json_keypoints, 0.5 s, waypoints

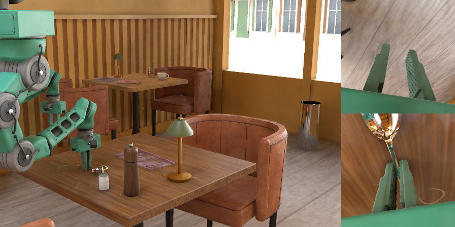R 299 -262 747, 0 0 -100, -93 37 0, 8. L 563 66 812, 0 0 -100, 3 100 0, 28. Base. Camera -1141 -1152 1351, 91 34 -22, 35 -94 0
{"right": {"points": [299.2, -262.4, 867.4, 312.1, -267.4, 747.4, 285.9, -256.9, 747.4]}, "left": {"points": [563.5, 65.9, 932.2, 563.9, 89.7, 812.2, 562.5, 41.6, 812.3]}, "base": [0.0, 0.0, 0.000]}

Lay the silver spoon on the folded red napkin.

{"right": {"points": [299.2, -262.4, 882.8, 308.4, -266.0, 762.8, 289.7, -258.5, 762.9]}, "left": {"points": [563.9, 65.8, 932.4, 564.2, 89.7, 812.3, 562.8, 41.6, 812.4]}, "base": [0.0, 0.1, 0.000]}
